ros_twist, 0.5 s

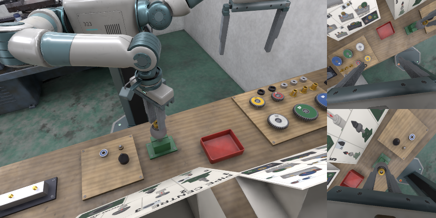R 523 233 161, 0 0 -100, -68 -74 0, 33. L 377 517 326, 0 0 -100, 0 -100 0, 128. Base. Camera 917 305 644, -68 -8 -73, -2 100 -8

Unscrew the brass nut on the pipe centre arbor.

right_twist: {linear: {x: -0.001, y: 0.002, z: -0.001}, angular: {x: 0.01, y: 0.00, z: -2.07}}
right_gripper: {position: 0.033}
left_twist: {linear: {x: 0.000, y: 0.000, z: 0.000}, angular: {x: 0.00, y: 0.00, z: 0.00}}
left_gripper: {position: 0.128}
cmd_vel: {linear: {x: 0.000, y: 0.000}, angular: {z: 0.000}}
